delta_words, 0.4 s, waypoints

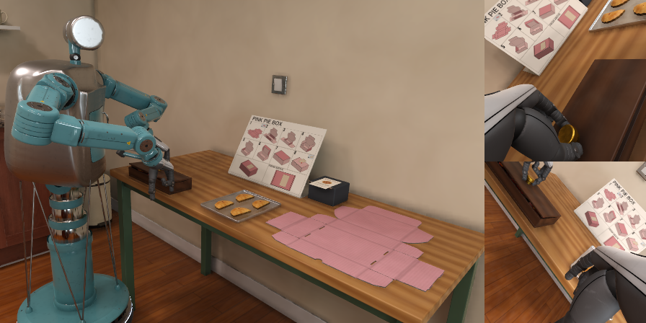R -245 459 1201, 0 100 0, 49 0 87, 53, tips 15 0 124, 15 93 126, 7 43 74. L -334 493 1587, -5 100 -6, -93 -7 -37, 10, tips 15 -29 124, 15 -63 125, 7 -45 63. Base. Camera 562, 1 28 96, 100 -4 0

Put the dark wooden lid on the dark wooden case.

R right 1 down 1 open 1t500499500i500500500m500500500 L down 6 tipaway 2 tipright 2 close 10t501489497i502510497m500500500 B500500500
